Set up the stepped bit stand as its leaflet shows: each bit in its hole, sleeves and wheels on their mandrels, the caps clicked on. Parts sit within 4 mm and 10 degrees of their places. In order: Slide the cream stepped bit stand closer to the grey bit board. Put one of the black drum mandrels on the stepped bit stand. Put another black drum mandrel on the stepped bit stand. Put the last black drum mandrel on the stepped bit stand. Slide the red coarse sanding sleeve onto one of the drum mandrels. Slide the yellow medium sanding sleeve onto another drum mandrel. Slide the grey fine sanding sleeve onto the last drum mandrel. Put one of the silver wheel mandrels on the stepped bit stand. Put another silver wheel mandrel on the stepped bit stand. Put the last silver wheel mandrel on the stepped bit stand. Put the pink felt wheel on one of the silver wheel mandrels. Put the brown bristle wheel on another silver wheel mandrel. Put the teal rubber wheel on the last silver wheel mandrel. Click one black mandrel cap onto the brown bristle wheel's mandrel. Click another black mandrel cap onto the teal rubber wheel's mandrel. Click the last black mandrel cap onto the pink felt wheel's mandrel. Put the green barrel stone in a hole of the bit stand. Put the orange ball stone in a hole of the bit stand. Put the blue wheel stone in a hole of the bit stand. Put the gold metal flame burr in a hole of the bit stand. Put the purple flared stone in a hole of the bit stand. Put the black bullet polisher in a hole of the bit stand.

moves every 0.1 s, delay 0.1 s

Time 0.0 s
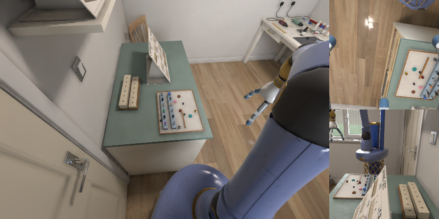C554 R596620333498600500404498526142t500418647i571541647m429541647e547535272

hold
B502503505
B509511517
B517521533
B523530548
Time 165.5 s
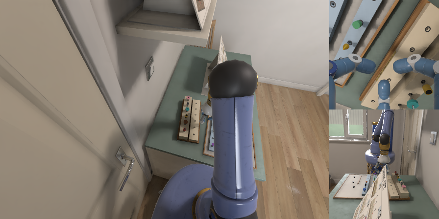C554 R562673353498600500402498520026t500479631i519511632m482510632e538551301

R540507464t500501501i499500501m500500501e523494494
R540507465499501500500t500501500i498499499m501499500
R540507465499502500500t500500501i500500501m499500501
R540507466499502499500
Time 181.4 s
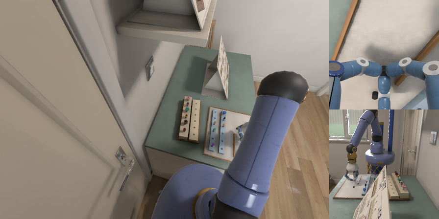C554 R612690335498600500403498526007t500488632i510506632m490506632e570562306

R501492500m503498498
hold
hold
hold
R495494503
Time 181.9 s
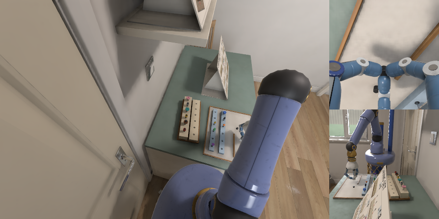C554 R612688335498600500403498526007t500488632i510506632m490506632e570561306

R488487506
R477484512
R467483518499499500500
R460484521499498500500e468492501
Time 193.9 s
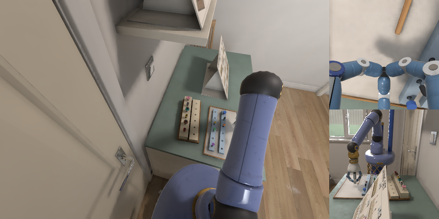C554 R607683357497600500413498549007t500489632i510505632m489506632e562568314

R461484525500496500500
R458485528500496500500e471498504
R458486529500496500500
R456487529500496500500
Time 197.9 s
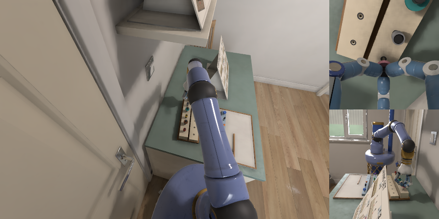C554 R538677402498600499404498530007t500488632i510505632m489506632e530587325

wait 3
R500497500
R500494500
hold
hold
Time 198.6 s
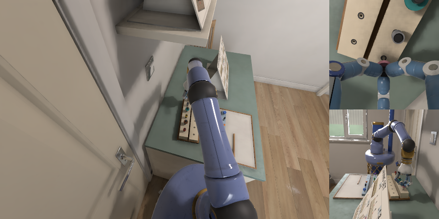C554 R538675402498600499404498530007t500488632i510505632m489506632e530586324

hold
R500503499
R500505499i498499499m503499498
R500504500t500501500i499500500m501500500
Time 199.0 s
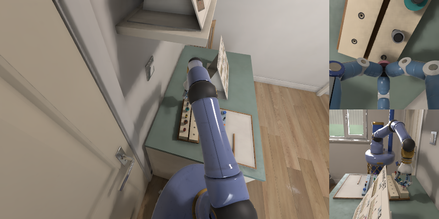C554 R538676402498600499404498530007t500488632i510505632m489506632e530587324

Rt500499500i501500500m499500500
Rt500498500i501501500m499500500
Rt500498500i502501500m498501500
Rt500497500i502501500m498501500
Rt500495500i505503500m495503500
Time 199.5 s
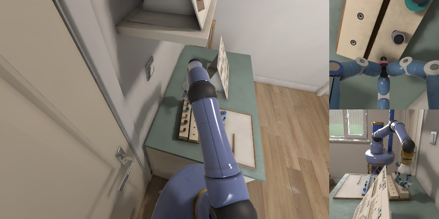C554 R538677402498600499404498530012t500486632i512506632m487507632e530587325

Rt500495500m496502500
Rm497502500
hold
R500498500
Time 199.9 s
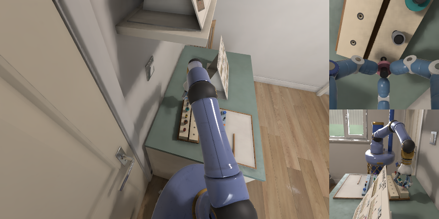C554 R538677402498600499404498530021t500481632i516509632m483509632e530587325

R500491500
R500483500
R500480500
R500481501
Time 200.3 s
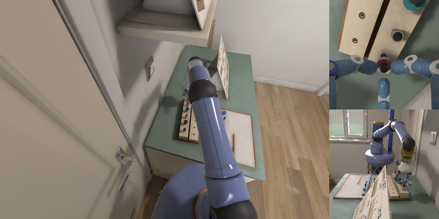C554 R538672402498600499404498530022t500481632i516509632m483509632e530584324

R500488501
R500496500
hold
hold
Rt500497503i503502503m498502503
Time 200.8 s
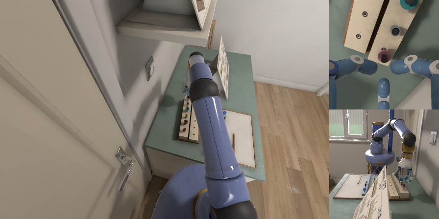C554 R538668402498600499404498530022t500481632i516509632m483509632e531583323

Rt500485511i514509511m487508511
Rt500465516i533520517m467519517
Rt500449511i546527511m454527511
Rt500459503i540523502m460523502
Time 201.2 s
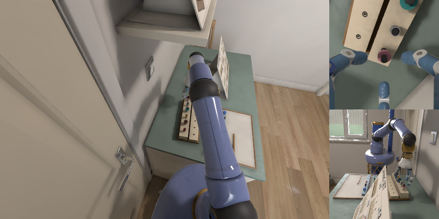C554 R538668402498600499404498530094t500446649i548528650m452527650e531583323

Rt500472498
hold
hold
hold
R502494496t500507500i495497500m505497500
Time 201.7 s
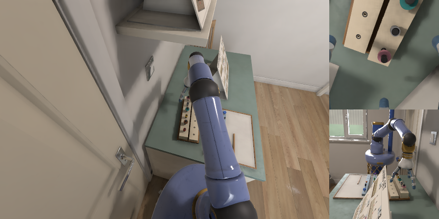C554 R538668402498600499404498530142t500418647i571541646m429541647e531583323

R505488491t500512500i490494500m510494500
R510488483t500511499i490494500m510494500
R515492476t500509500i490494500m509495500
R518496473500499500500t500506500i490494500m510495500
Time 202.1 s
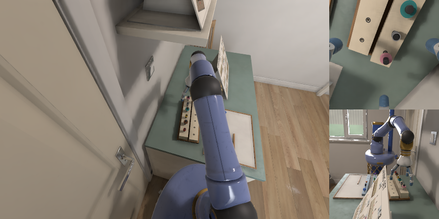C554 R541664397498600500405498530123t500430647i560535647m440535647e531573318

R518499472t500505500i490494500m510495500
R518501472t500505500i490494500m510494500
R517502473t500507500i490494500m510494500e501483487
R517503473t500508500i490494500m510494500
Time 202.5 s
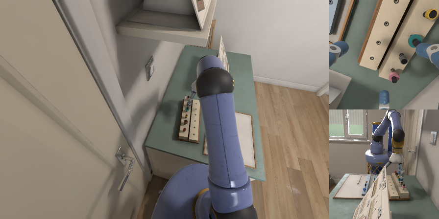C554 R549664385498600500404498529100t500437647i548528647m452528647e532563312

R517504472t500509500i490494500m510494500
R517505473499499500500t500509500i490494500m510494500
R517505474t500509500i490494500m510494500
R517505473t500508500i489494500m511494500
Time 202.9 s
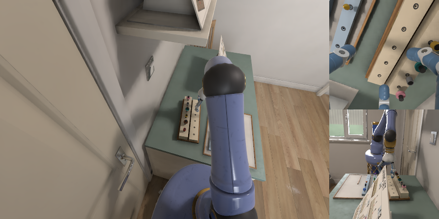C554 R557666372498600500404498528074t500449647i536521647m464521647e535557307

R516505473t500510500i489494500m511494500
R516506473t500512500i489494500m511493500
R517507473t500513500i490494500m511494500
R517508474500499500500t500513500i495497500m505497500
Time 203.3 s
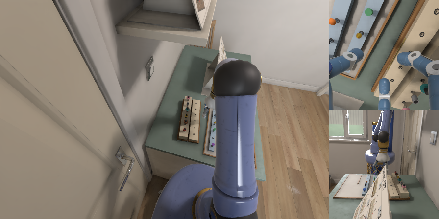C554 R564668360498600500404498528045t500462647i523513647m476514647e539552302

R516510474t500513499i496498499m504498499
R515513476t500502499i497498499m503498499e506498499
R513515480t500503498i492496497m508495497
R509514487t500505500i499500500m501499500
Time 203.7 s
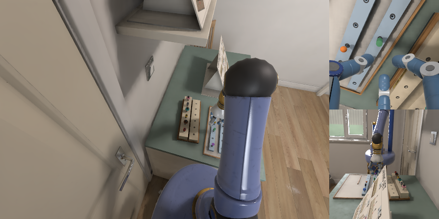C554 R571674350497600500404497527029t500473646i518510646m482510646e543551301

R505512493t500504501
Rt500503501m497502501
R500501500t500501500i499499500m501500500
Rt500502500i501500501m499501501
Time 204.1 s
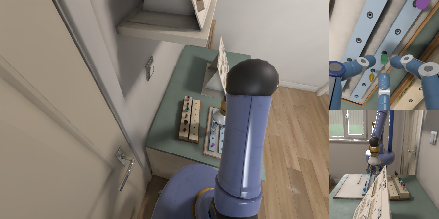C554 R573678347498600500404498527025t500478647i517510646m483510646e544552302

Rm499500500
R500501500
R500506500i501500500
R500511500
R500513500
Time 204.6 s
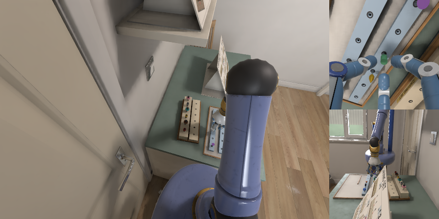C554 R573680347498600500404498527025t500479647i518510647m482510646e545553304

R500512500
R500509500
R500506500
R500503500
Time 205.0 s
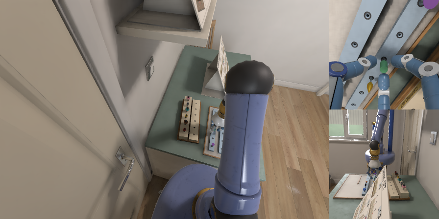C554 R573685347498600500404498527025t500479647i518510647m482510646e546556306

hold
hold
Rt500503500i497499500m502499500
Rt500505500i495498500m504498500
Rt500505500i495497500
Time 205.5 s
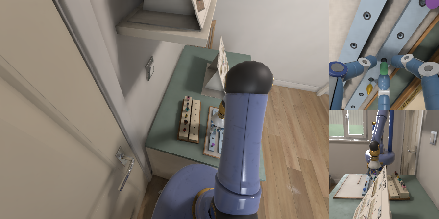C554 R573685347498600500404498527022t500481647i517510647m483509646e546556306

Rt500505500i495497500m504498500
Rt500505500i495497500m504498500
Rt500505500i495497500m504498500
Rt500505500i495497500m504498500
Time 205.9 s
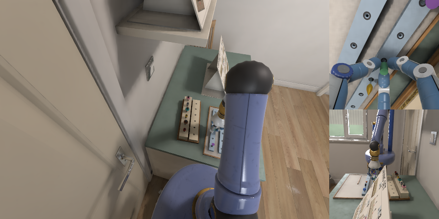C554 R573685347498600500404498527011t500487647i511506647m487507647e546556306

Rt500502499i496498498m503499499
Rt500505497i492496495m507496496
Rt500505496m507496495
R500499500
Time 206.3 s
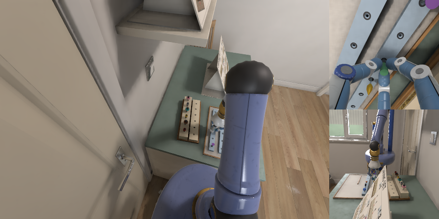C554 R573685347498600500404498527008t500489647i509506647m488507647e546556306

R500496500
R500492501t500505498
R500487501
R500483500
